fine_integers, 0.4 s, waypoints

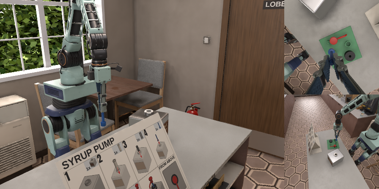R 452 -140 232, 0 0 -100, 94 -34 0, 11. Camera 1215 -774 598, -62 73 -30, 77 64 -1
45204,-13991,23230,25712,18007,52,1080

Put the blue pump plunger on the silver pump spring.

50673,-916,28737,25734,18025,71,757
